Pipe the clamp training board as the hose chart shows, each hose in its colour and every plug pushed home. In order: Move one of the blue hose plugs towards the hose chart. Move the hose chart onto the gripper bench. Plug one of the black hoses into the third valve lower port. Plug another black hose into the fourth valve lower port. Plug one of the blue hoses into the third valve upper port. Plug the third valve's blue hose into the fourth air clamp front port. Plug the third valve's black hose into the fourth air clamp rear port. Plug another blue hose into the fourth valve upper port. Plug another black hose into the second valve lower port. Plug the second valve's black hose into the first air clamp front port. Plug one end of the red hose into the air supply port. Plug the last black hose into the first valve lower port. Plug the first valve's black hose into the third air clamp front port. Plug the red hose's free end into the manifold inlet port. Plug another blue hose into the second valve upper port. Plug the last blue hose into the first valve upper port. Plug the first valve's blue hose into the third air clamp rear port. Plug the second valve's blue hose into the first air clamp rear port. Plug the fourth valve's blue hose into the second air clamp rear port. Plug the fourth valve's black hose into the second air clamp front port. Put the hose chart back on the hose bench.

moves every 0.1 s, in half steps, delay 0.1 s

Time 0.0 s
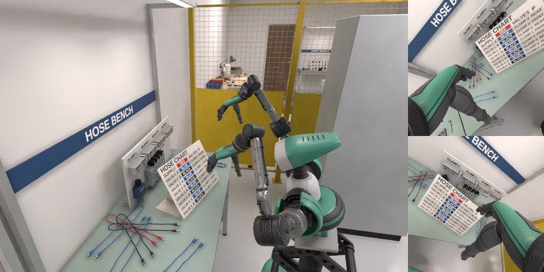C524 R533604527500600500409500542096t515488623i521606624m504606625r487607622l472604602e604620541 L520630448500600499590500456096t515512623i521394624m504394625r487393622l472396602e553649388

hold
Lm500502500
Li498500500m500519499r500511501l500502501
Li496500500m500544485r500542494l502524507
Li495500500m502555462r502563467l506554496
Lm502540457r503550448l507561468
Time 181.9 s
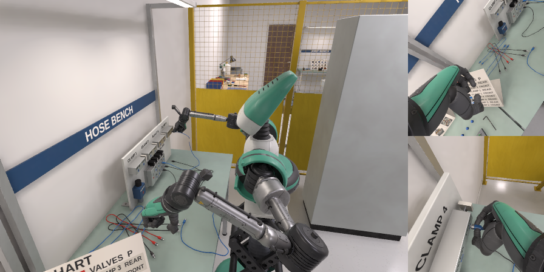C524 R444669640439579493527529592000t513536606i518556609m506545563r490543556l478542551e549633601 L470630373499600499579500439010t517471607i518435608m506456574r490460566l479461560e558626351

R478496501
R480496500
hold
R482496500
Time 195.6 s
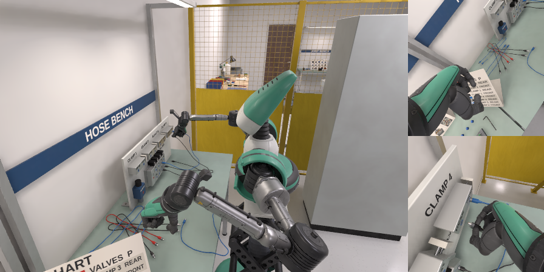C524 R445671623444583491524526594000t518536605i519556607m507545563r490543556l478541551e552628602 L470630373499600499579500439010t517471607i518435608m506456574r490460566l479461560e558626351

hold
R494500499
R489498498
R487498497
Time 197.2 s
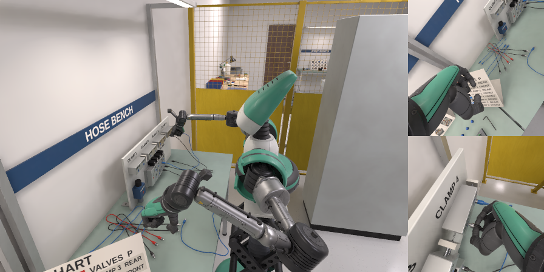C524 R442670624445583491524526594000t517536606i518556608m507545563r490543556l478541551e548628601 L470630373499600499579500439010t517471607i518435608m506456574r490460566l479461560e558626351

R496486501t504518489i505481486
hold
R496492501500498502500
hold
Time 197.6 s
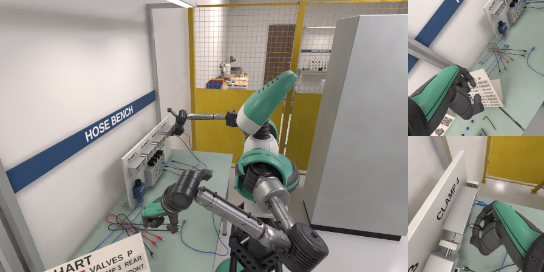C524 R442669624445583491524526594000t517536606i518557608m507545563r490543556l478541551e548628601 L470630373499600499579500439010t517471607i518435608m506456574r490460566l479461560e558626351

hold
hold
hold
R494492501
R492492502
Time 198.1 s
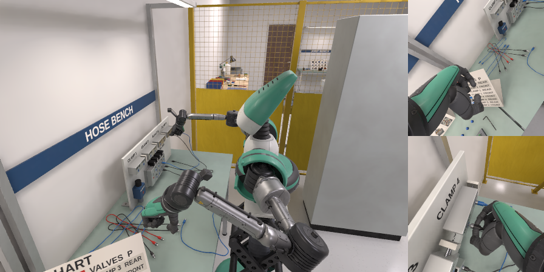C524 R442669624445583491523526594000t517536606i518557608m507545563r490543556l478541551e548628601 L470630373499600499579500439010t517471607i518435608m506456574r490460566l479461560e558626351

R488492502
R486494503
R484494503
R482496504
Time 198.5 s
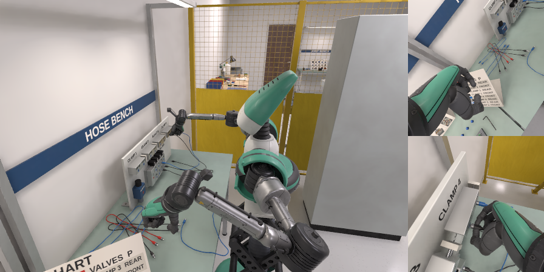C524 R441669624445583491523526594000t516536606i518557608m507545563r490543556l478541551e546628600 L470630373499600499579500439010t517471607i518435608m506456574r490460566l479461560e558626351

R480496504
R480496504
R482494504
R482496504
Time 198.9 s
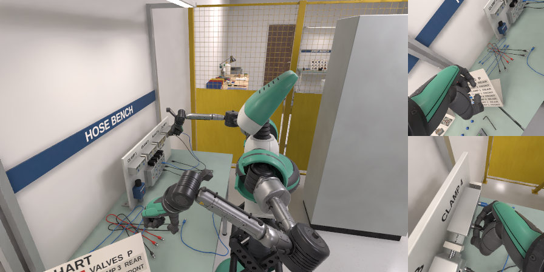C524 R439668625445583491523526594000t515536606i518557608m507545563r490543556l478541551e545628600 L470630373499600499579500439010t517471607i518435608m506456574r490460566l479461560e558626351

R484496503
R490496502
R496496501
R502494500
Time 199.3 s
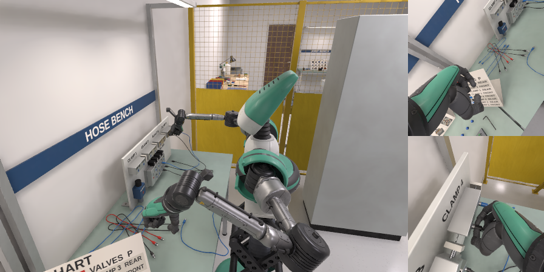C524 R439668625444582491523526594000t515536606i518557608m507545563r490543556l478541551e545628600 L470630373499600499579500439010t517471607i518435608m506456574r490460566l479461560e558626351

R505494497
hold
R504494497
hold
hold
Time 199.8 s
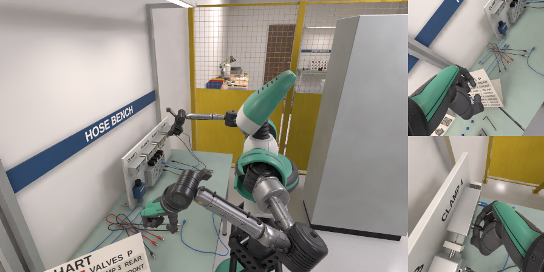C524 R440668624444582491523526594000t516536606i518557608m507545563r490543556l478541551e546628600 L469630374500600499579500439010t517471607i518435608m506456574r490460566l479461560e558626351

R502498498
hold
hold
Rt503518488i504481486
R502498500
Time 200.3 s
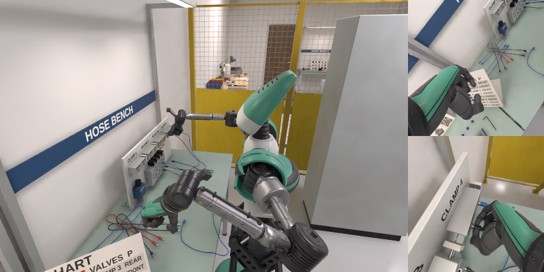C524 R440669624444582491523526594000t516536606i518557608m507545563r490543556l478541551e546628600 L469630373500600499579500439010t517471607i518435608m506456574r490460566l479461560e558626351

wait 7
Rt502515491i503484489
Rt501506497i501493496
Rt500499500i500501500
hold
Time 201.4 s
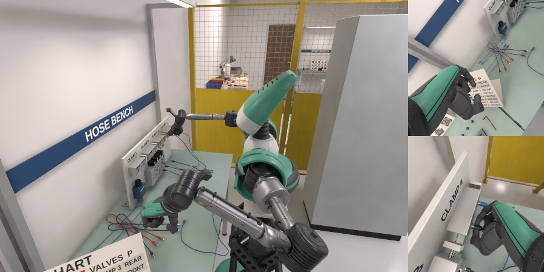C524 R440668624444582491523526594001t516535606i519557609m507545563r490543556l478541551e546628600 L469630373500600499579500439010t517471607i518435608m506456574r490460566l479461560e558626351

R500500500t500498500i500502500
Rt500497500i500502500
Rt500494500i499506499m500500501r500500501l500500501
Rt501494501i499507499m500499505r500500503l500500503
Rt501497500i499504499m500499506r500499503l500499503
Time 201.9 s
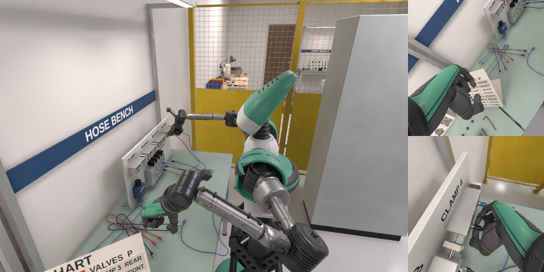C524 R440669624444582491523526594008t516530606i518562608m507545563r490543557l478541551e546628600 L470630373499600499579500439010t517471607i518435608m506456574r490460566l479461560e558626351

Rt501500500m500500506r500498507l501498505
R502498500m500500506l500499503
R516490499m500500505r500500504l500500503
R532478495498502500500r500500502l500500502
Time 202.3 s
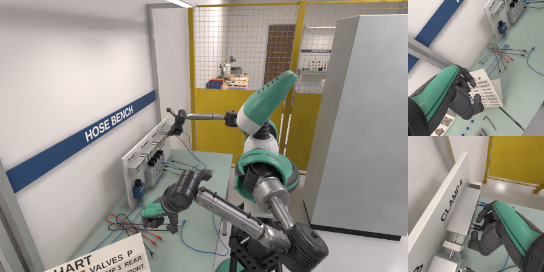C524 R440668624444582491523526594011t517529606i517565608m507544571r490540564l478540556e547628601 L470630373499600499579500439010t517471607i518435608m506456574r490460566l479461560e558626351

R550472485490508502500m500500502r500500502
R563474470478516503500
R581480448465526501500l501500501
R591488428461532498500
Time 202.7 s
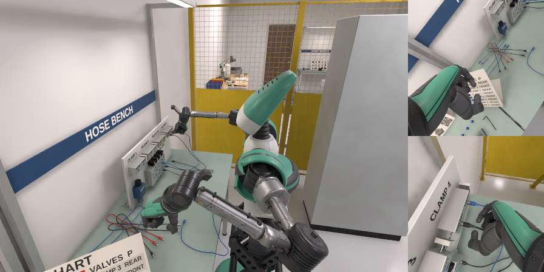C524 R451663620442580487530535589010t517529606i517565608m507544574r490541566l478540558e558626604 L470630373500600499579500439010t517471607i518435608m506456574r490460566l479461560e558626351

R592500411462536494500
R586510402465536491500l500499501
R576518398469534488500
R572522397472532485500
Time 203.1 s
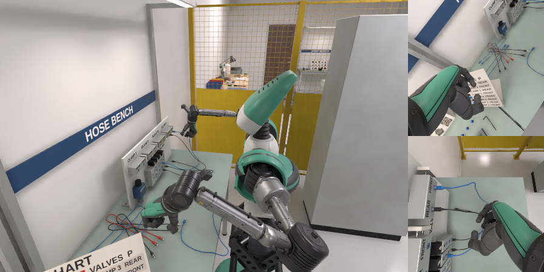C524 R469663602440578483551554567010t517529606i517565608m507544574r490541566l479539559e568625605 L470630373500600499579500439010t517471607i518435608m506456574r490460566l479461560e558626351

R569528393476532483500
R569534391480530482500
R567536390482530481500
R562538389483530479500
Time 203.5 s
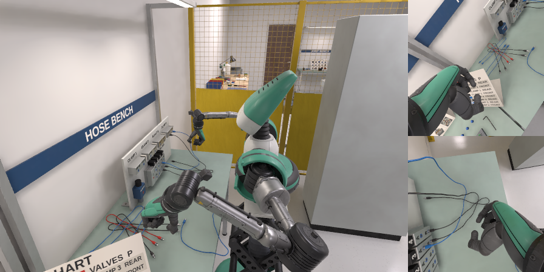C524 R483669580445582484569556545010t517529606i517565608m507544574r490541566l479539560e569626605 L470630373500600499579500439010t517471607i518435608m506456574r490460566l479461560e558626351

R557540386487530476500
R554544386491530475500e448514495
R552550389493530475500e439518491
R551554391497530474500e430524486
